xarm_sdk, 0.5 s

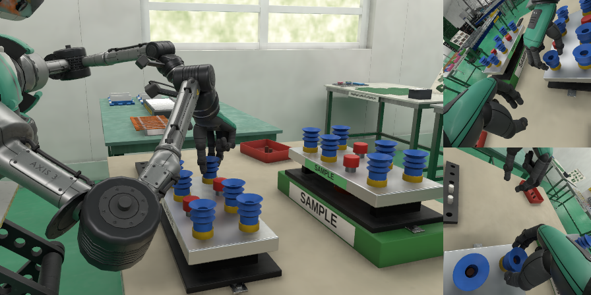R 483 -29 113, -1 0 -100, 64 77 0, 44, tips 15 16 125, 23 76 126, 6 75 126, -10 40 66, -22 39 60. L 500 142 164, 5 -5 -100, -67 74 -7, 24, tips 15 -27 125, 23 -66 125, 6 -67 125, -10 -40 66, -22 -39 59. Base. Camera 244 -836 373, 31 92 -26, 95 -32 0
right.set_servo_cartesian([483.4, -29.3, 112.7, -179.8, -0.3, 140.5])
right.set_gripper_position(391)
right.move_thumb(15.2, 16.3, 124.7)
right.move_index(23.4, 75.7, 125.7)
right.move_middle(6.2, 75.0, 125.5)
right.move_ring(-10.1, 40.1, 65.7)
right.move_little(-21.7, 38.9, 59.8)
left.set_servo_cartesian([500.4, 142.5, 164.3, -176.1, 0.1, -137.9])
left.set_gripper_position(212)
left.move_thumb(15.1, -27.4, 124.7)
left.move_index(23.4, -66.0, 125.4)
left.move_middle(6.4, -66.7, 125.3)
left.move_ring(-9.7, -40.3, 65.7)
left.move_little(-21.7, -39.0, 59.5)
base.move(0.0, 0.0, 0.0)

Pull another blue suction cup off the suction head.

right.set_servo_cartesian([483.5, -29.5, 112.8, -179.8, -0.3, 140.5])
right.set_gripper_position(177)
right.move_thumb(15.7, 26.8, 122.9)
right.move_index(23.0, 62.2, 124.9)
right.move_middle(6.1, 66.0, 124.4)
right.move_ring(-10.1, 40.0, 65.2)
right.move_little(-21.4, 38.8, 59.8)
left.set_servo_cartesian([500.4, 142.3, 164.4, -176.0, 0.1, -137.9])
left.move_thumb(15.3, -27.5, 124.7)
left.move_index(23.4, -66.1, 125.4)
left.move_middle(6.4, -67.0, 125.7)
left.move_ring(-9.8, -40.6, 65.3)
left.move_little(-21.6, -38.9, 59.5)
